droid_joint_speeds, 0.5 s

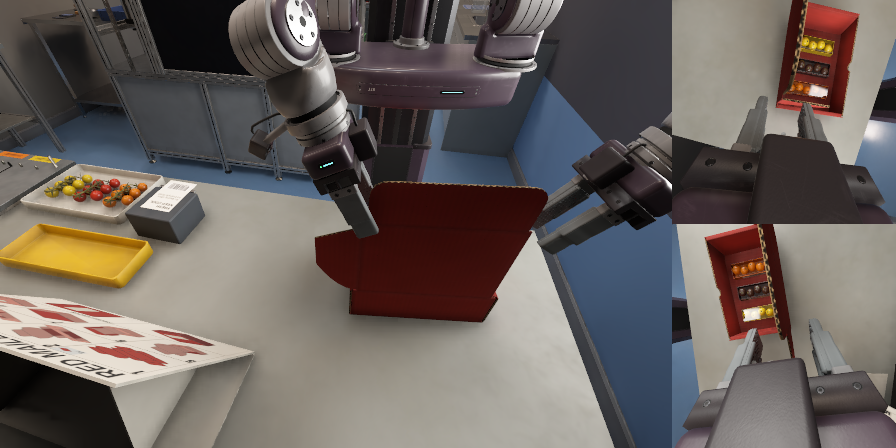R joints 1 29 28 81 35 49 -117, 499 -102 265, -1 43 -90, 100 1 0, 59. L joints 10 26 45 67 40 55 -127, 494 145 241, 0 -53 -85, -100 0 0, 40. Torso joints 876. Base. Camera 815 -118 527, -73 -6 -68, -8 100 0

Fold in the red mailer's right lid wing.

[0.56, 0.48, 0.01, -0.41, 0.33, 0.12, -0.37, 0.37, -0.25, -0.11, -0.11, 0.12, -0.14, -0.09, 0.35, 0.58, 0.000, 0.000, 0.000, 0.000]
